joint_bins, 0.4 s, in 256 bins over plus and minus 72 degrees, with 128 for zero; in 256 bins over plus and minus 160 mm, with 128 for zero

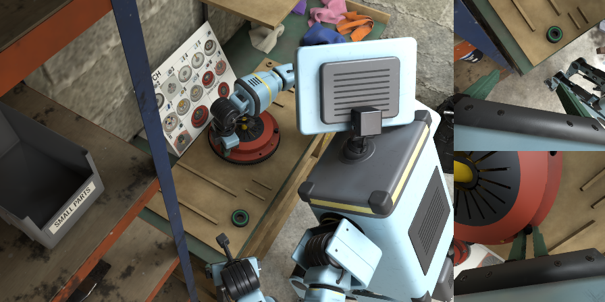R joints 136 2 -96 74 -77 88 10, 538 47 71, 0 0 -100, -87 49 0, 14. L joints 150 115 -79 138 119 -94 -15, 289 398 154, 33 -35 -88, -72 -70 0, 110. Torso joints 299. Base. Camera 89 724 1237, 31 -48 -82, -84 -55 0

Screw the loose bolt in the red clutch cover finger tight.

128 127 128 127 128 129 126 67 128 128 128 128 128 128 128 255 128 128 128 128
